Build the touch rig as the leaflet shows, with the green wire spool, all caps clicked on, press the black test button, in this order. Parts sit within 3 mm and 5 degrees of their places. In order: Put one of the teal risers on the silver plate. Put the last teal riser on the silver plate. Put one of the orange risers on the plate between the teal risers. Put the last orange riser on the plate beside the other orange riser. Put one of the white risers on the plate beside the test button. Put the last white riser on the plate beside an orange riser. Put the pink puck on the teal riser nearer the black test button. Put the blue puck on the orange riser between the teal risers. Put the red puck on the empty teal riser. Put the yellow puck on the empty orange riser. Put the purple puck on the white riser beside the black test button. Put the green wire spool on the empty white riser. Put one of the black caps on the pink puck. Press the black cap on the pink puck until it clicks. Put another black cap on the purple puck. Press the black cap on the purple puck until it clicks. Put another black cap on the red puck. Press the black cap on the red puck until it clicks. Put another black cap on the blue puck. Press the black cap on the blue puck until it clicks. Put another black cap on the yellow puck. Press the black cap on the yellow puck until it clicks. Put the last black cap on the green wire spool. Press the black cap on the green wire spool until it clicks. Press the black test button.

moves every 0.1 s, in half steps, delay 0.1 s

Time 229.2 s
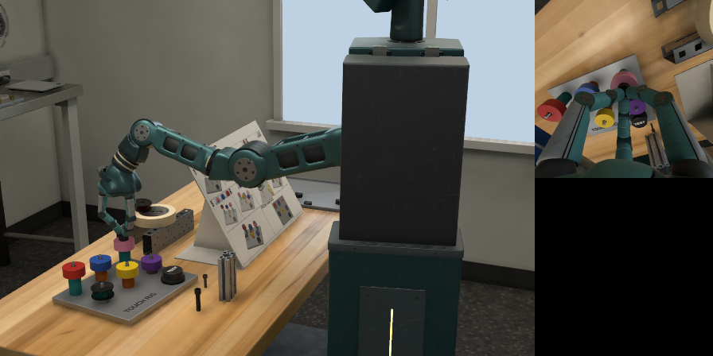C518 R409666666499600501599501514004t500492650i511506652m491505652e487620645

R498482503t500494501i499499498m501500498
R497446510500496503500t500487502i508505500m491505500
R502416518501494506500t500484502i515508502m484509501
R506402522503492507500m486508502
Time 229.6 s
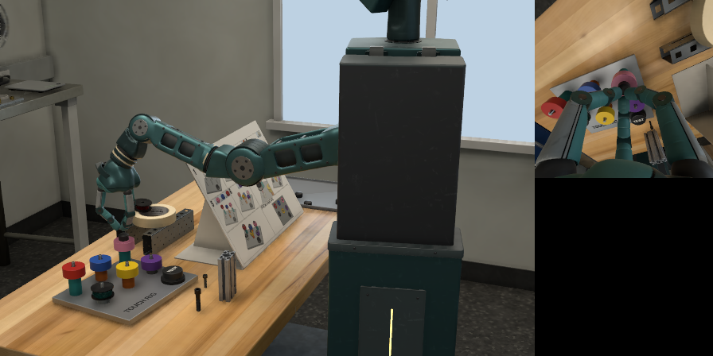C518 R408661667500600501599500516008t500485651i510506650m491505650e486618646

R507402525503490507500
R503404527503490507500
R502406528504490505500
R504408525505490506500
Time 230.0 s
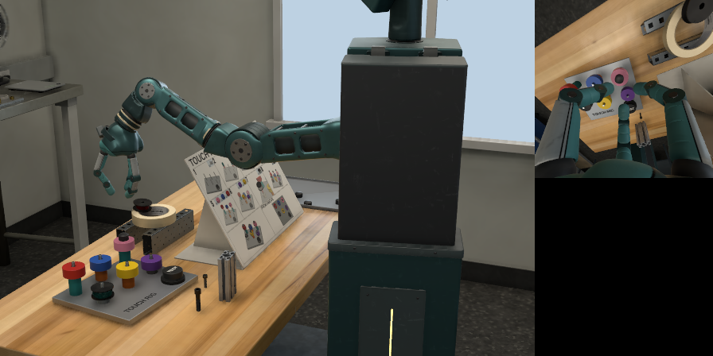C518 R409640673494600502597505522035t500474652i522513652m478513652e485609650

R505414523504492508500
R504436518
R503464510500498503500
R500488503
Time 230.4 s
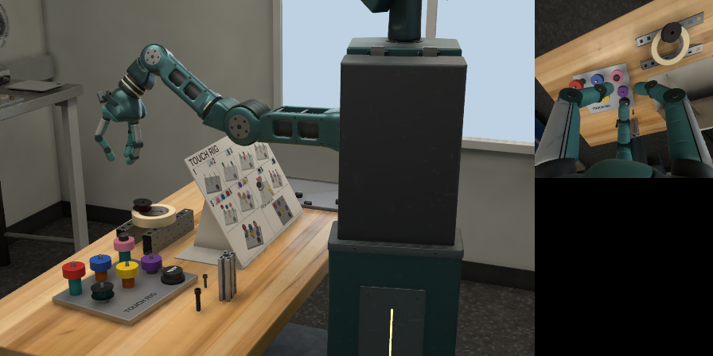C518 R410622678489599505596509528036t500474652i523513652m477513652e485597654

hold
hold
hold
hold
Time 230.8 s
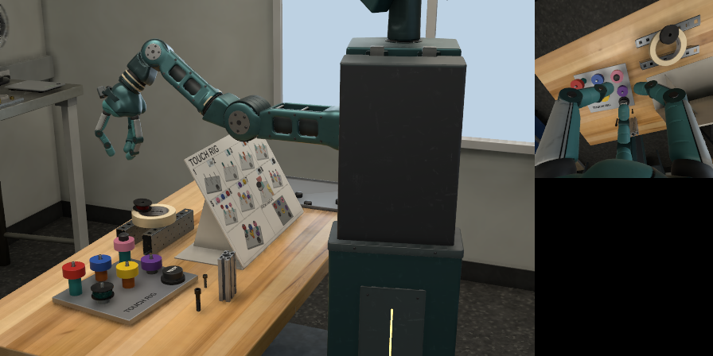C518 R410621678489599505595510528036t500474652i523513652m477513652e485596654

B505500496
B515500490
B526500483
B536499477
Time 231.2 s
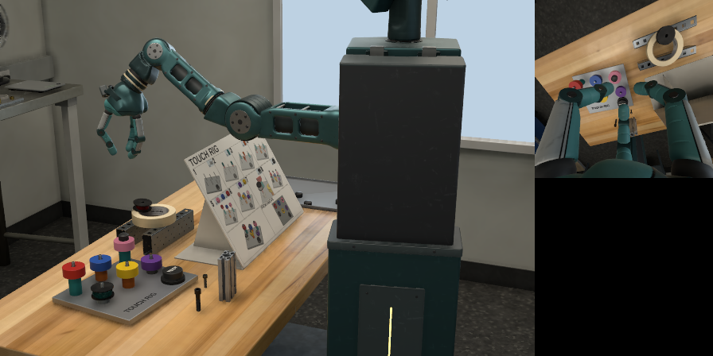C518 R411620682489599505596509527036t500474652i523513652m477513652e487596658

B545499470
R503500507 B553498465
B559498461
B563498458
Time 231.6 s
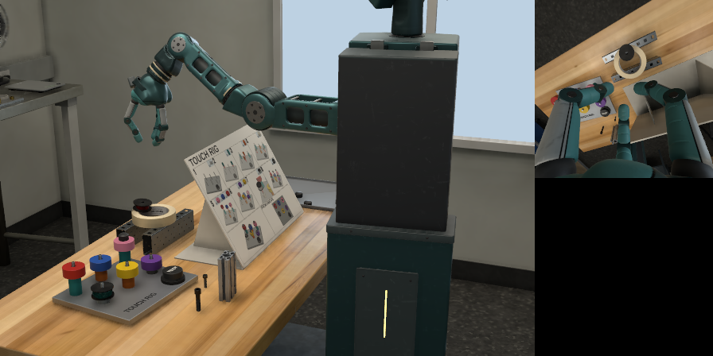C518 R424621714489599506598509518036t500474652i522513652m477513652e497596682

B566498456
R504500502 B567497454
B567497454
B565497457
